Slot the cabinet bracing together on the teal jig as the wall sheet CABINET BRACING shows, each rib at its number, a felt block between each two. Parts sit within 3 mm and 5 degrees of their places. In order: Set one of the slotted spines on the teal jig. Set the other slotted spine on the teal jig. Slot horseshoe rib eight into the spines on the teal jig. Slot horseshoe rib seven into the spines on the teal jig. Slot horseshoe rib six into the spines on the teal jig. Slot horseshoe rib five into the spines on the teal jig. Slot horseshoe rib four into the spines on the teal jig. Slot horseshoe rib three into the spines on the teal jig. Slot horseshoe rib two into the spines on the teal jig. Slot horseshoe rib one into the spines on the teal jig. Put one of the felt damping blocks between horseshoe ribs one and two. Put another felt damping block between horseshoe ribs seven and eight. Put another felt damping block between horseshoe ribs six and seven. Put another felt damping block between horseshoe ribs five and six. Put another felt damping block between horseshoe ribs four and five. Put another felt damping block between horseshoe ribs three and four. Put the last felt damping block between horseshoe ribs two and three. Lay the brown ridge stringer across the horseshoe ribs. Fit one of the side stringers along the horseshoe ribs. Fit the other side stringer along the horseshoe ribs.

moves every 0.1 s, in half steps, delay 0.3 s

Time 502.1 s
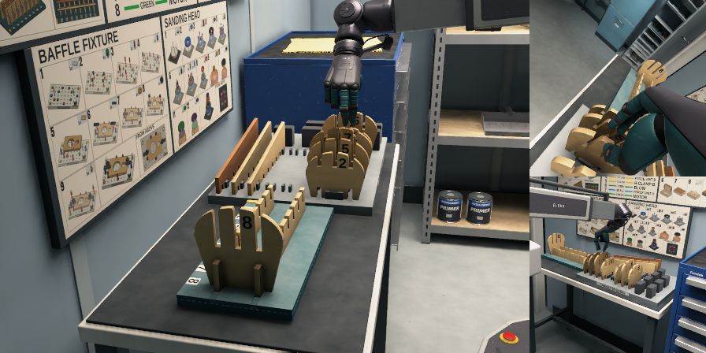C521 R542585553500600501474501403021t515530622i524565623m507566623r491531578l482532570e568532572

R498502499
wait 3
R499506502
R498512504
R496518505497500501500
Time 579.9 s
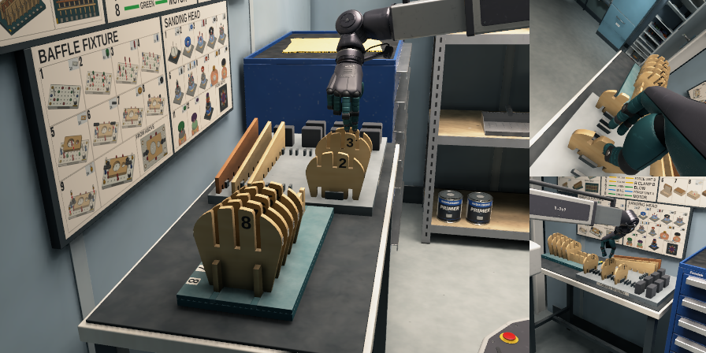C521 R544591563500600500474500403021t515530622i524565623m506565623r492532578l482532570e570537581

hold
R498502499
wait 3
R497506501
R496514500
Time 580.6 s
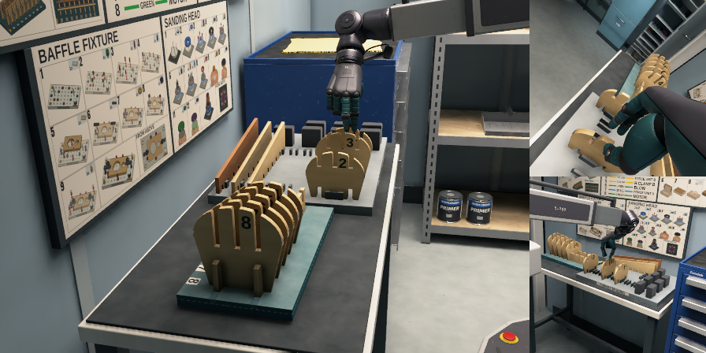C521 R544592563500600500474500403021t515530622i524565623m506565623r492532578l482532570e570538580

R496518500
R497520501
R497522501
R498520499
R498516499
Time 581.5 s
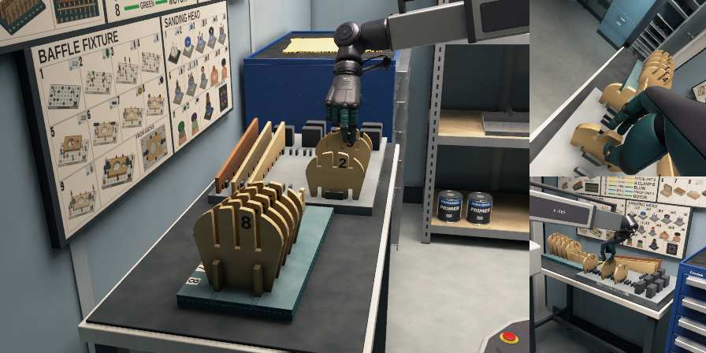C521 R543599563500600500474500403021t515530622i524565623m506565623r492532578l482532570e569544580

Rt500504500i500497500m500497500
Rt500506499i500495499m500496500
Rt500506500m500496500
Rt500504500i500497499m500496500
Rt500503500i500499500m500496500
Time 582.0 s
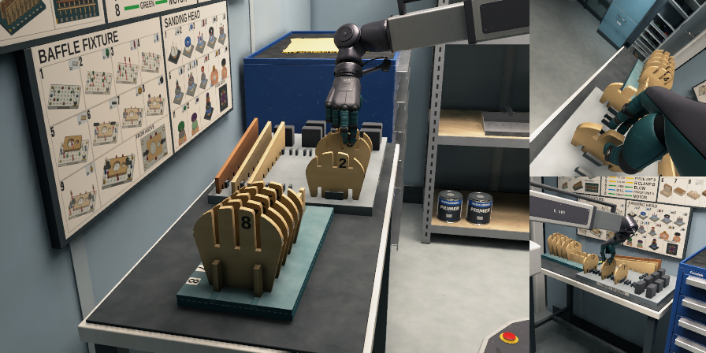C521 R544599563500600500474500403015t515533622i524562623m506563623r492532578l482532570e569544580

Rt500504500m500496500
Rt500505500m500495500
Rt500499500m501500500
Rt500499499m500501499
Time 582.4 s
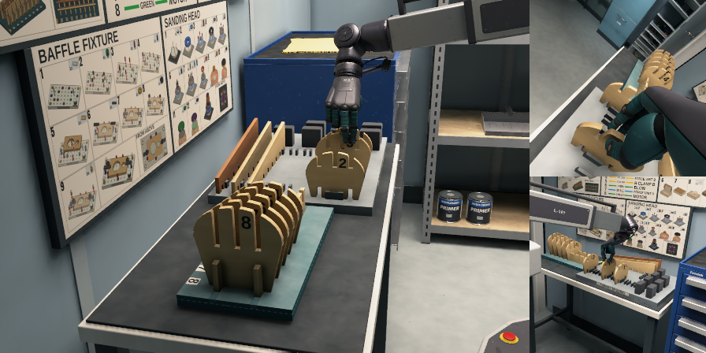C521 R544599563500600500474500403008t515537622i524560622m506559623r492532578l482532570e569544580

Ri500499500
hold
hold
Ri500496499
hold
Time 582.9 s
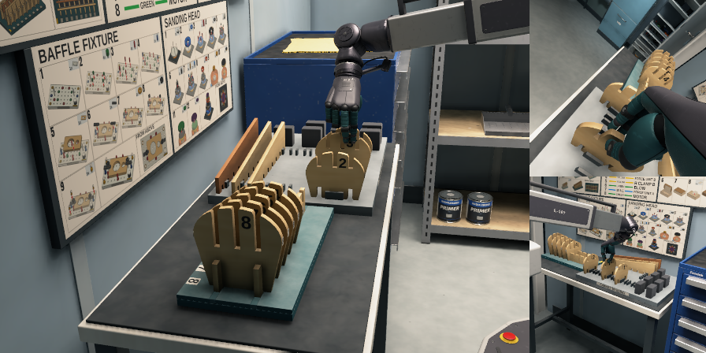C521 R544599563500600500474500403009t515536622i524559622m506559623r492532578l482532570e569544580

Ri500501500m500501500
Rt501509497i499498500m500497499r500499498l501500499
Rt502517493i498494498m500493497r500499496l501499496
R499496502t503520492i498489497m500490496
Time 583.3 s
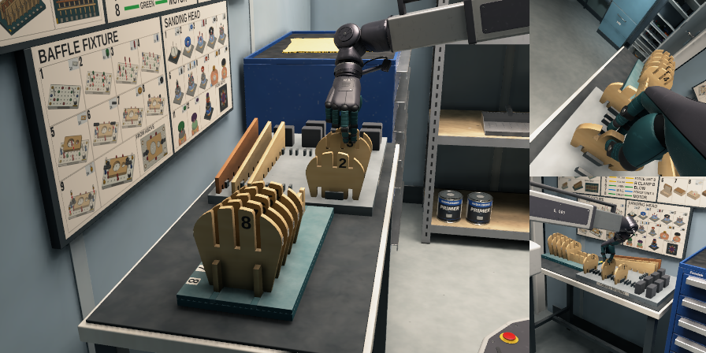C521 R544599563500600500474500403008t515535622i524557622m506559622r492532578l482532570e569544580

R497490501r500499496l502499496
R497482501m499491496r500499496l502500496
R499474502t502518492r500499496l501500496
R497464503r500499496l501499496
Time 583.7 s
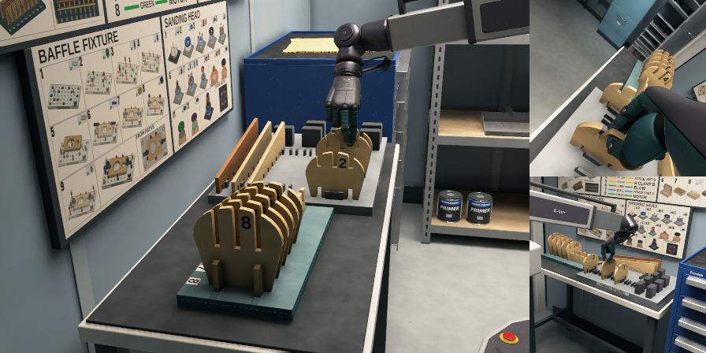C521 R543598563500600500474500403004t515539621i523557622m507558622r492531574l483531566e569543580

R492454503r500499496l500499496
R478454506r500499496l500500496
R456462512t503518492r500499496
R435466516r500500496
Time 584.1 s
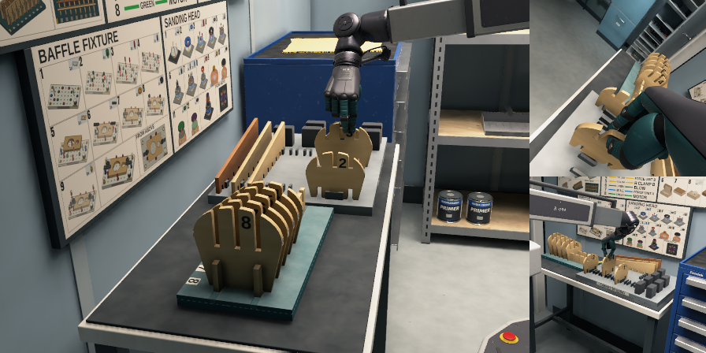C521 R543590563500600500474500403004t515538621i523557622m506558622r492529570l484530560e568536581

R418466520
R413470520
R416472519r500500497l501500500
R429476503
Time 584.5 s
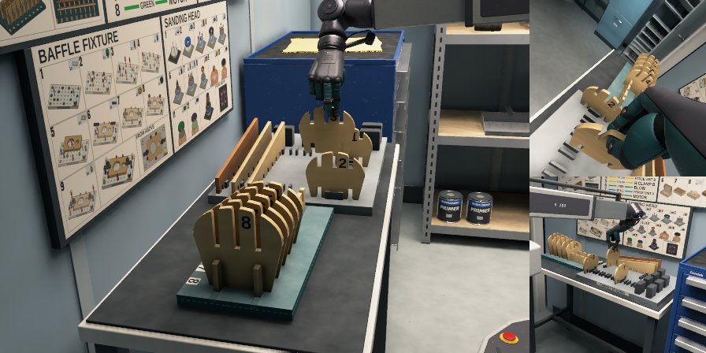C521 R529582566501600500474500403004t515538621i523557622m506558622r492529566l483531557e555529584

R439482479
R456490451
R471496429
R483498412
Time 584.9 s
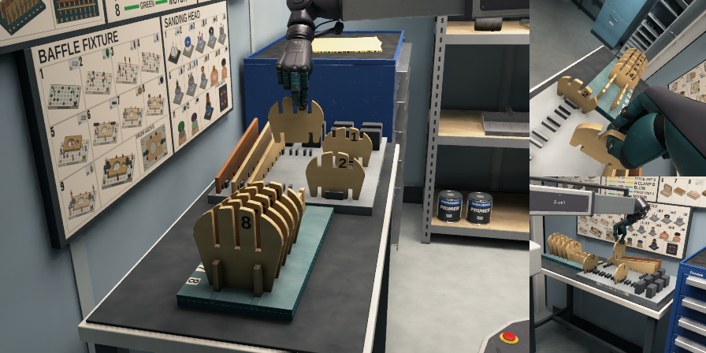C521 R513577566501600500474500403004t515538621i523556622m506558622r492529564l484531557e539525585

R484500404499500502500
R481502405
R481502407
R482500410
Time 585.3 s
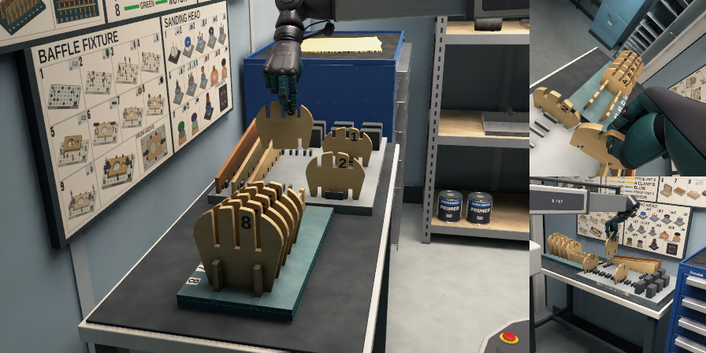C521 R508576548500600500474501403004t515538621i523556622m506558622r492529564l484531557e535525569

R483498412
R486496414499498502500
R493496414499496502500
R497496419499494502500
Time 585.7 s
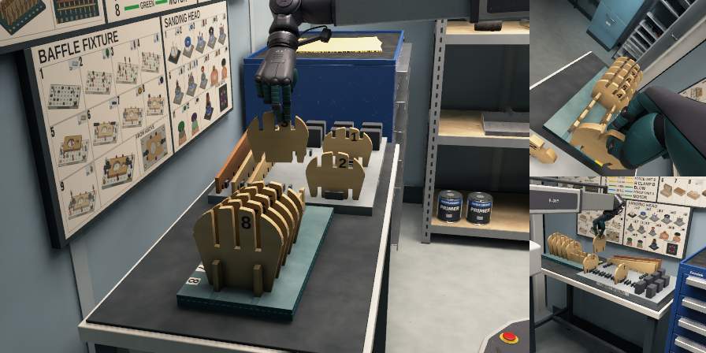C521 R504576527500600500474501403004t515538621i523556622m506558622r492529564l484531557e532525551

R500500424499494502500
R498506434499494502500
R498512447
R497518460498498499500
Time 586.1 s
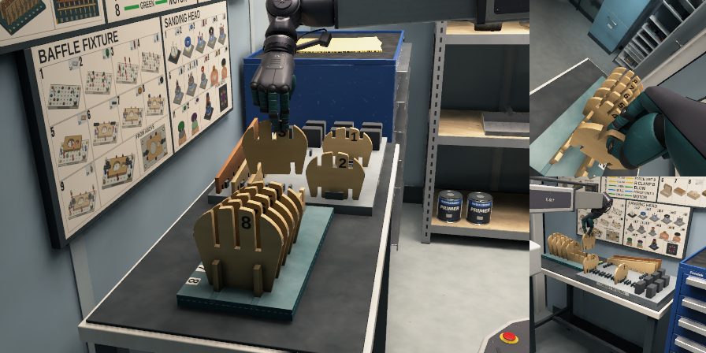C521 R503576509499600501478501402004t515538621i523556622m506558622r492529564l484531557e531525535

R496524468
R495524476
R496518483
R497512488
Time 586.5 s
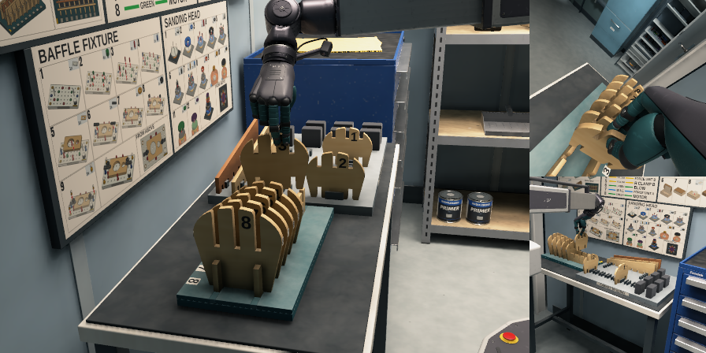C521 R502580499499600501480500402004t515538621i523556622m506558622r492529564l484531557e529528526

R498510490
R500506496
R500502500
hold
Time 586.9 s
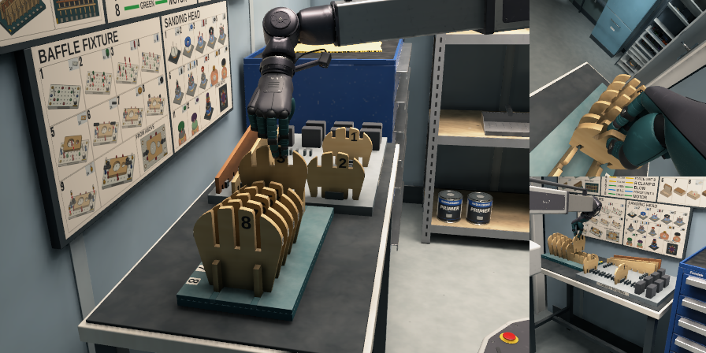C521 R502584495499600500480500402004t515538621i523556622m506558622r492529564l484531557e529531523

hold
hold
hold
R500498504
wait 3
R499500502499502502500
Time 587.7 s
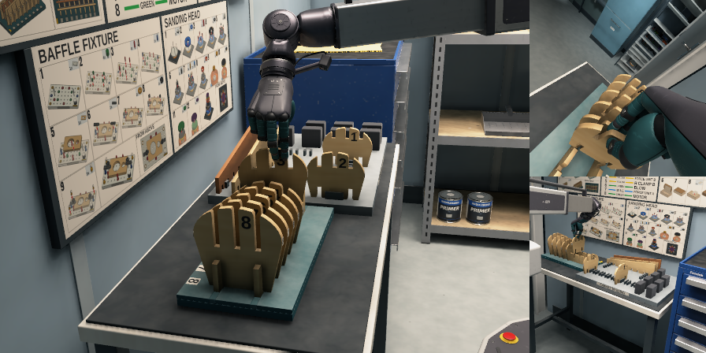C521 R502584495499600500480500402004t515538621i523556622m506558622r492529564l484531557e529532523

R498500504499504502500
R499500502499508502500
R499502502499508502500
R502502501499508502500
R502502501499510502500
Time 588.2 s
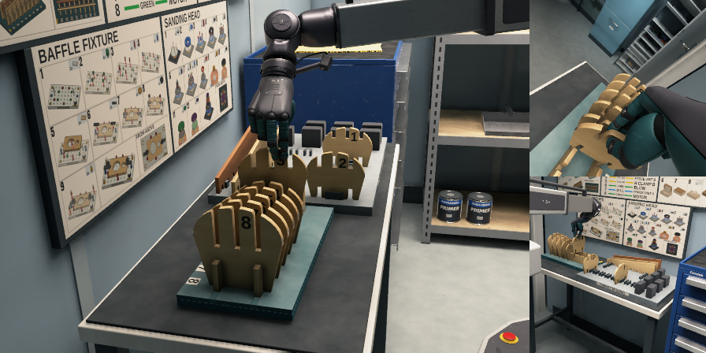C521 R502584495498600500478500402004t515538621i523556622m506558622r492529564l484531557e530532524

R502502501501510503500
R502500501501508503500
R500500500499506502500
hold
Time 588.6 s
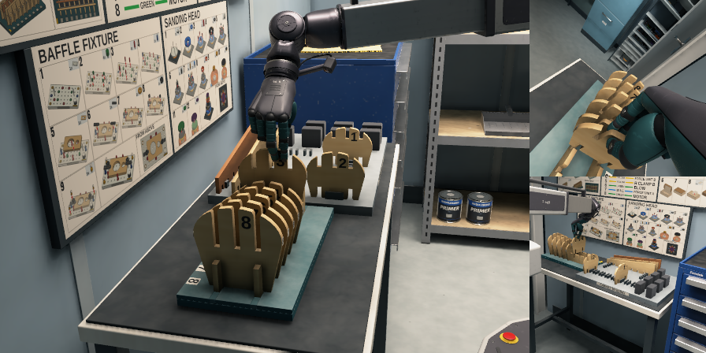C521 R502585495497600500471499404004t515538621i523556622m506558622r492529564l484531557e533532523

R497502501500502500500
R499500502
hold
hold
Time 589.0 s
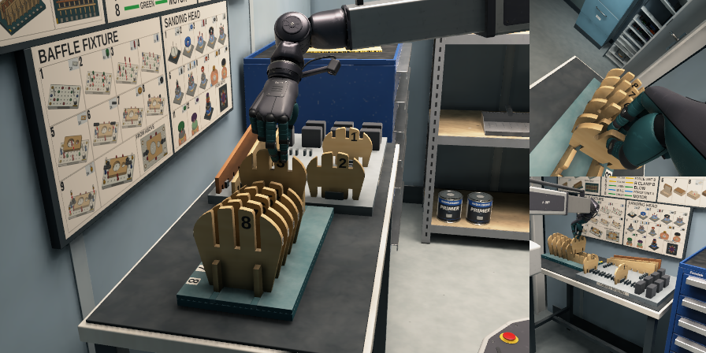C521 R502585495496600500467499405004t515538621i523556622m506558622r492529564l484531557e534533523

R501500503
R501502503
hold
R499504502
R499506502
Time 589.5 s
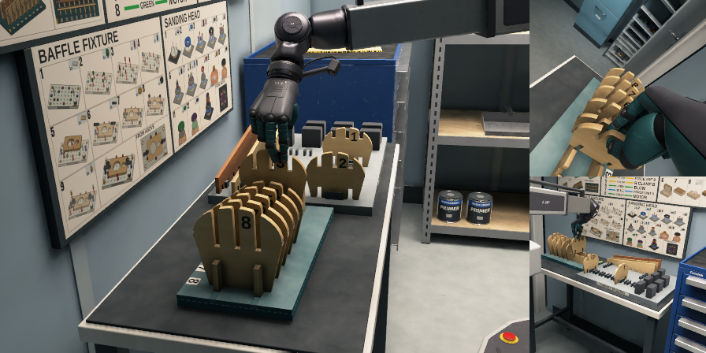C521 R502585495496600500467499406004t515538621i523556622m506558622r492529564l484531557e534533523

R499508502
R499512502
R499514502
R499512502i499492497m499490495
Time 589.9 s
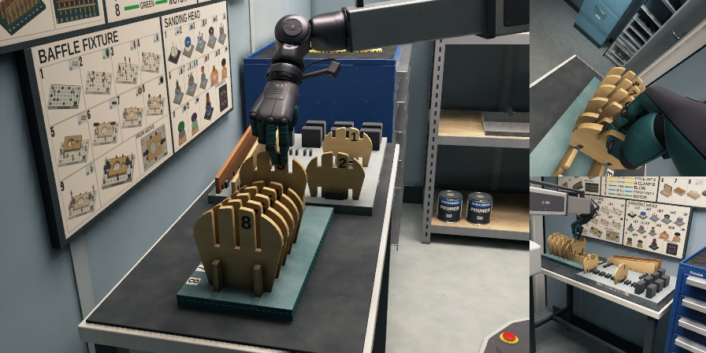C521 R502587495496600500467499406004t515538621i523556622m506558622r492529564l484531557e534534523

R500512500
R500510500
R499506502
R499502502
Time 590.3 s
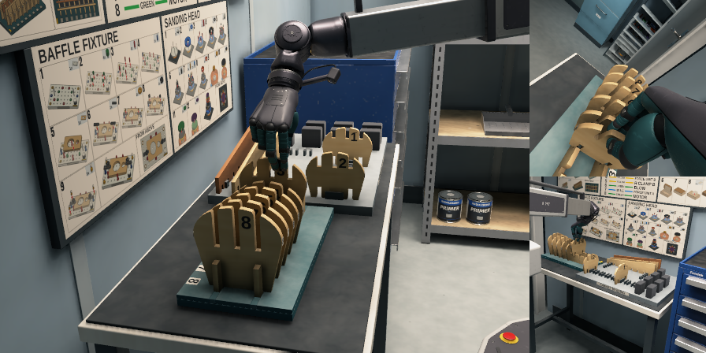C521 R502590495496600500467499406004t515538621i524556622m506558622r492529564l484531557e534537523

hold
hold
R501502503
R501506503
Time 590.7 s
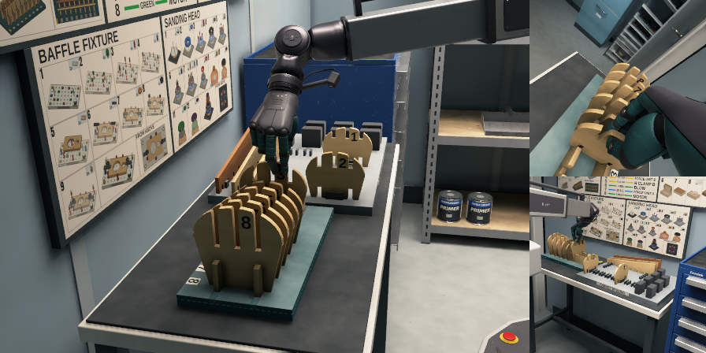C521 R502591494496600500467499406004t515538621i524556622m506558622r492529564l484531557e534538523

R499508502
R499508502
R502506501
R501506503
hold
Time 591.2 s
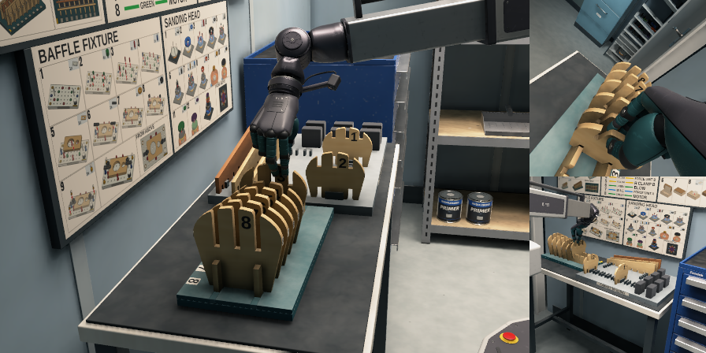C521 R502593495496600500467499406004t515538621i524556622m506558622r492529564l484531557e534539523

R499502502
hold
hold
hold
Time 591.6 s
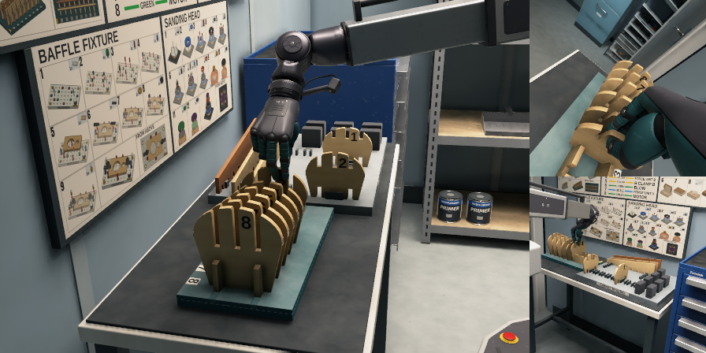C521 R502594495496600500467499406004t515538621i524556622m506558622r492529564l484531557e534540523

R499504502
R499510502
R498514504
R498514504
R499512502
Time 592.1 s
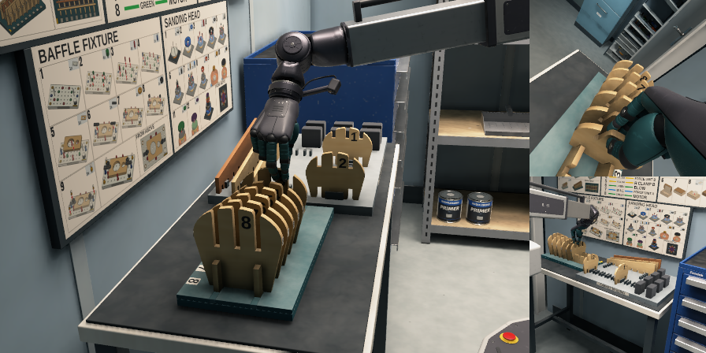C521 R502595494496600500467499406004t515538621i524556622m506558622r492529564l484531557e534541523

R499510502
R499508502
R501506503
R501504503
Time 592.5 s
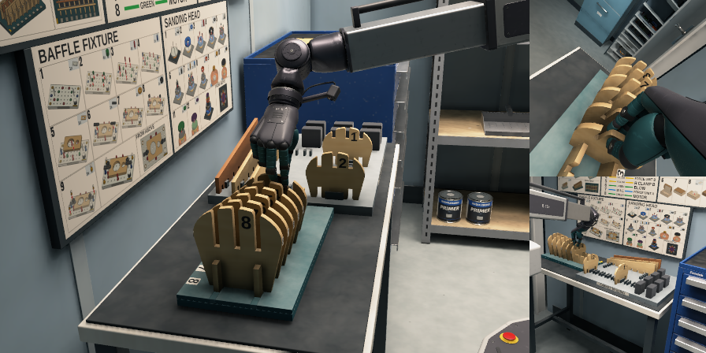C521 R502598495496600500467499406004t515538621i524556622m506558622r492529564l484531557e534544523

hold
hold
Rt502509497i499496499m500495498r500500499
Rt499500500i500501500m500500501r500499500l501500500
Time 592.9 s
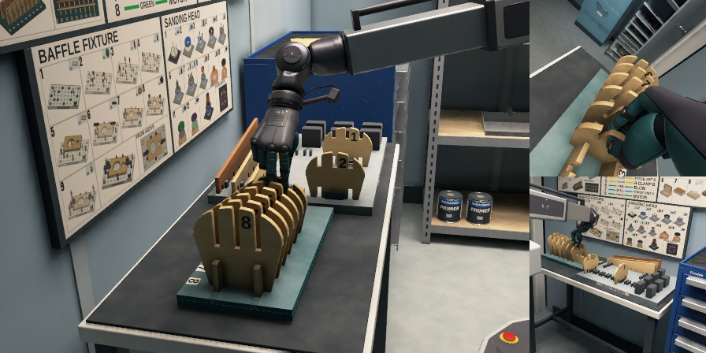C521 R502599495496600500467499406005t515538622i524556622m506558622r492528565l484531557e534544523

Rt500499500m500501500r499500500l499500500
Rr500500499l499500500
Rt500500499i500501500m500501499l500500501
Rt500499499l501500500
Rt500497500i500504501m500504500
hold
Ri500504500r500500503l500500503
Rt501499500l500500505
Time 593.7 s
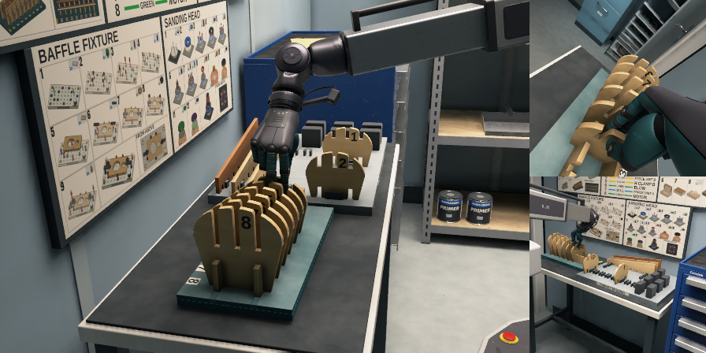C521 R502599495496600500467499406009t514535621i524559622m506560622r493528564l483531556e534545523

Rr500500503l500500504
Rr499501502
Rl500500501
Rl500500501
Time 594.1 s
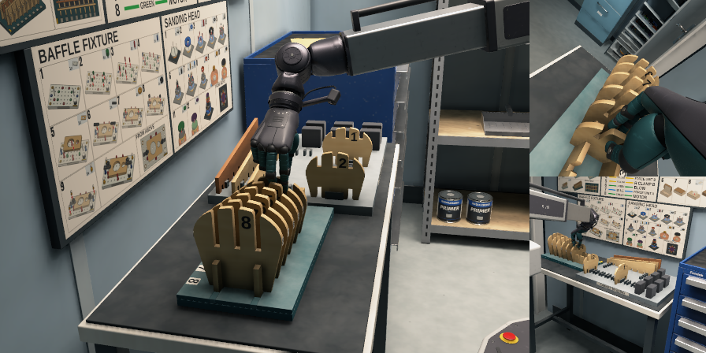C521 R502599495496600500467499406015t514533621i524563623m506563622r493528567l483531560e534545523

hold
R499494502
R501486503
R501472503r500501503l500500504
R501458507m500499501r500501506l500501506
R513458521t500499501m500500501r500501506l500501506
